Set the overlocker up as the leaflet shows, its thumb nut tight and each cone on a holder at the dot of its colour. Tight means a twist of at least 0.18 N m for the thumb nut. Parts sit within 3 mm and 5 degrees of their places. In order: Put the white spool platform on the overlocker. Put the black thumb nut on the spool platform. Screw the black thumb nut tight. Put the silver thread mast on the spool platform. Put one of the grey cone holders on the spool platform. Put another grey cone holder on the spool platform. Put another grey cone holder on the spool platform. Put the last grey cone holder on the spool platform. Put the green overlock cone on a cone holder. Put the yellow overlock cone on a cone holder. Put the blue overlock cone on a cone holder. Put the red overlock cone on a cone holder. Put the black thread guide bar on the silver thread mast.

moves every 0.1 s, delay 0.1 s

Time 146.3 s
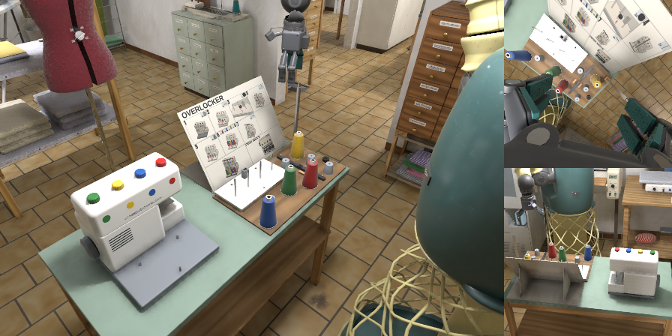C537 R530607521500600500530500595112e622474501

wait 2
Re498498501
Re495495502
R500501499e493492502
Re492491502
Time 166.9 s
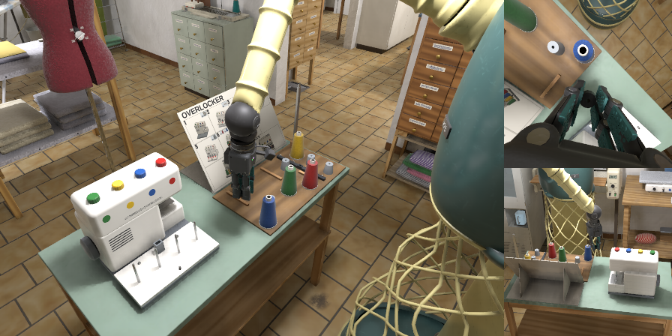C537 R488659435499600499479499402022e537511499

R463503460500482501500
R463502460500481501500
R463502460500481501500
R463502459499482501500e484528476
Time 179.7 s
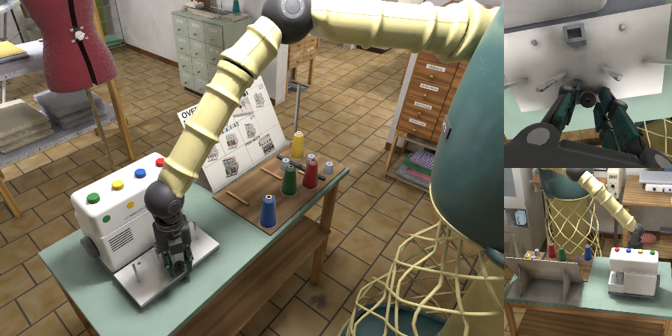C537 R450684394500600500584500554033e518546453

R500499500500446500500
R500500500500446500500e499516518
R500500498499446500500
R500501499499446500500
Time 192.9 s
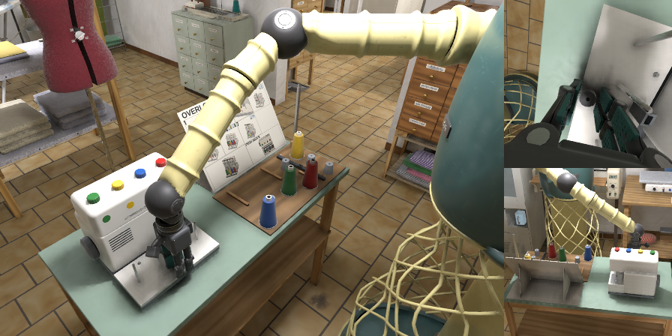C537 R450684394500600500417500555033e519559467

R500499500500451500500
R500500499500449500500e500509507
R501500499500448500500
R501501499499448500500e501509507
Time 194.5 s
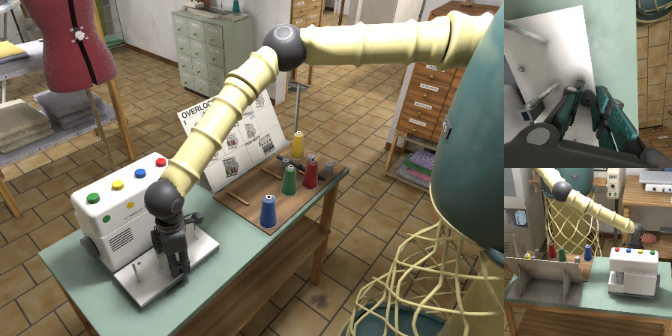C537 R450684394500600500524500403024e520569474

R500501500500551500500
R500500500500552500500e499494497
R500501500500552500500
R500501500501551500500e500493496
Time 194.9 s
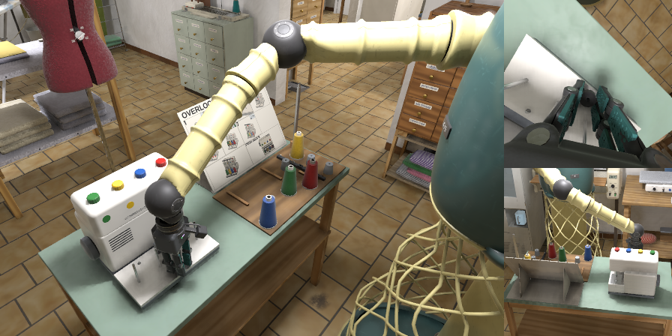C537 R450684394500600499450500413024e519566472

R500501500501551500500
R500501500500551500500e499495496
R500501500500551500500
R500501500500551499500e499492493
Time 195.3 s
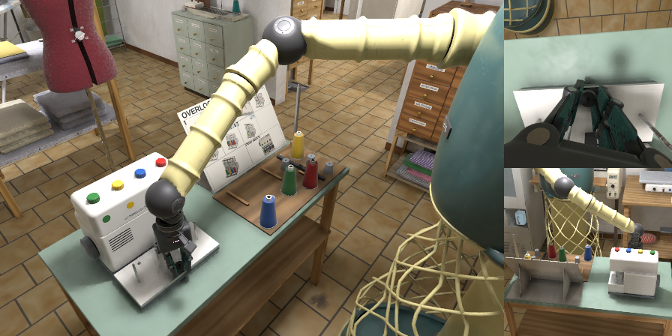C537 R450684394500600499404500472024e519563470

R500501500500551499500e499494494
R500501500500551499500
R500501500501551499490e499493491
R500501500501551499500
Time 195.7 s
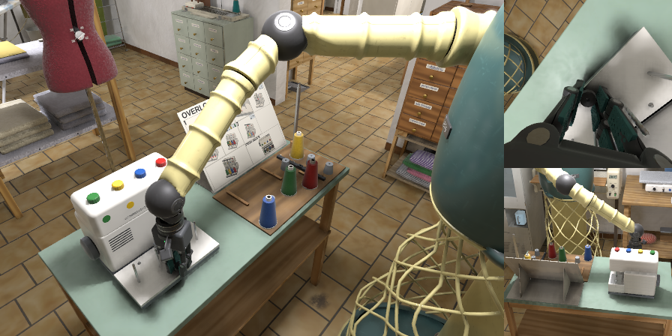C537 R450684394500600499407500537024e519560468

R500501500500551500500e499490491
R500501500500551500500
R500501500500551500500e499491490
R500501500500551500500
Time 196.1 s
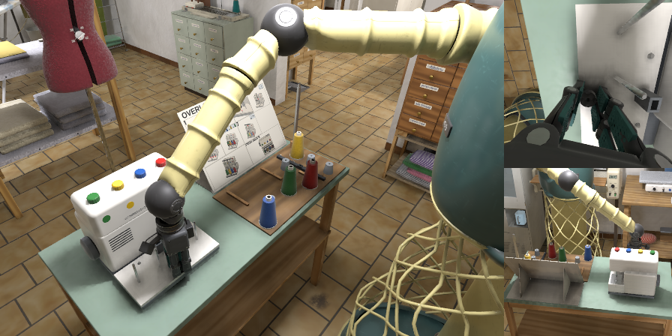C537 R450684394500600499468501595024e518555463

R500501500500550500500e500489489
R500501500500550499500
R500501500500551499500e500489485
R500501500501551500500e500490485
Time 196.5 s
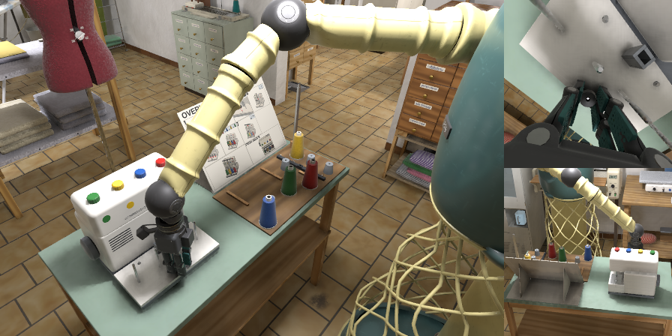C537 R450684394500600499542501591024e518550458

R500501500501551500500
R500501500501550499500
R500501500500543499500e501491485
R500500500501536499500
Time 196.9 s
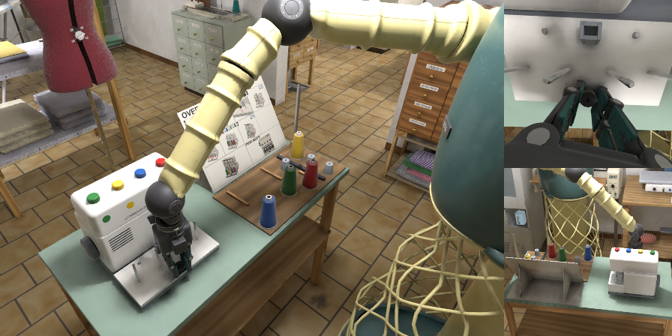C537 R450684394500600499591501542024e518545451

R500500500501527499500e501495489
R500500499500518500500
R500500499500510500500
hold
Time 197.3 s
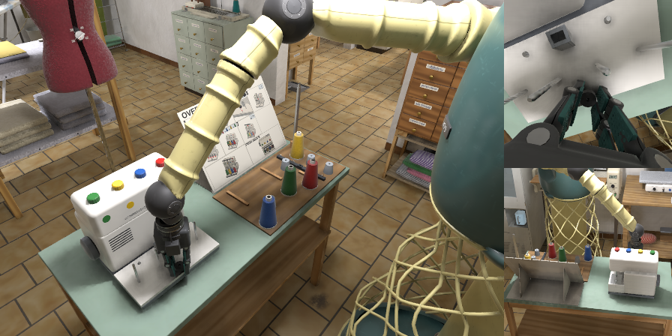C537 R450684394500600500599500516024e519543448

hold
R500499500500499500514
R500499500500497500509
R500499500500497500500
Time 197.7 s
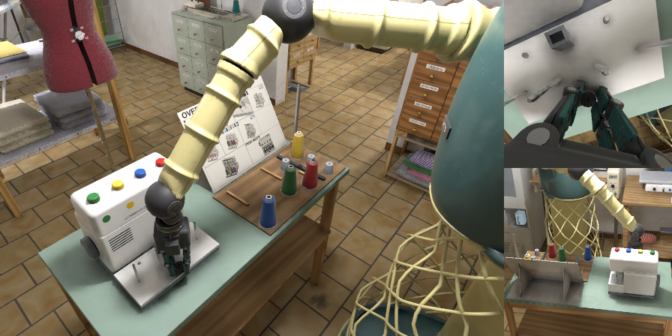C537 R450684394500600500598500518033e519543448

hold
hold
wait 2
R502488501
R506476504e503478509
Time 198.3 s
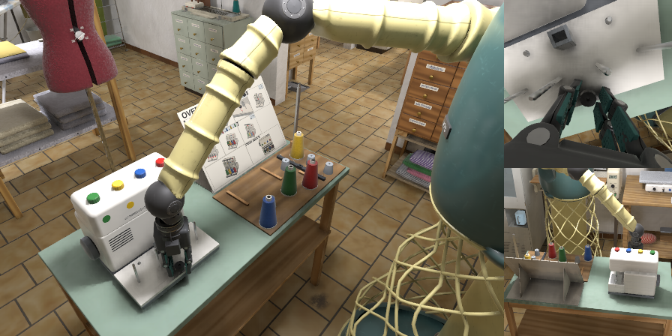C537 R450683394500600500598500519033e519542449

R517468512500498500500e506465518
R530469519500496500500
R537472525500495500500
R541478528500495499500
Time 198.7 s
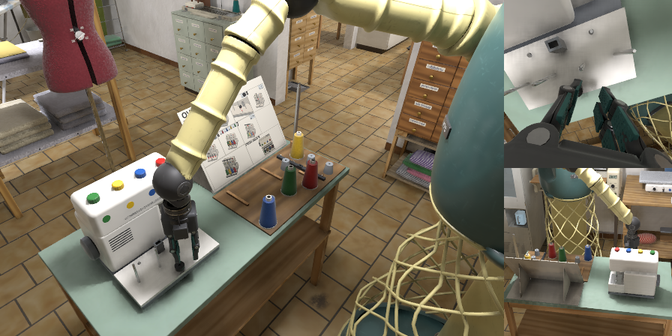C537 R459671400499600500597501523033e523523456

R542481531500495499500e514463527
R541483534500494499500
R538484536500494499500
R536483536500494499500e517471528
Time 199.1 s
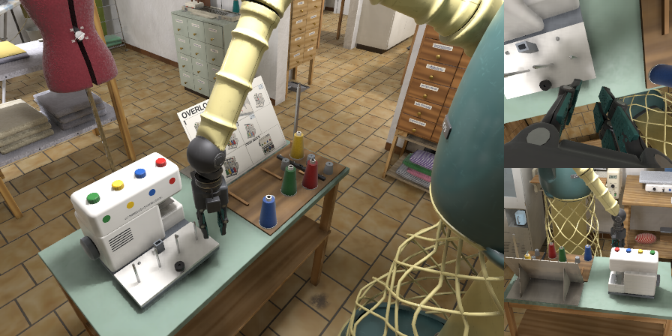C537 R477663414499600500595501531033e530507466

R534482537500494498500e518473531
R533482540501495498500e520474533
R530482543501495499500e521476535
R528482544500494499500
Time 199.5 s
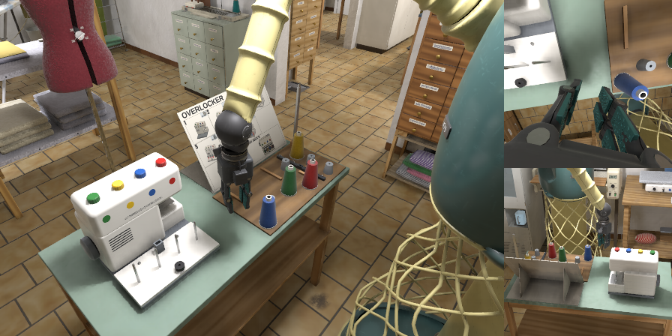C537 R491655430500600500592500538033e539495479

R526483546500494499500
R525484547500495499500e526482540
R523483548500495499500e529484544
R522483549501495499500e531486544
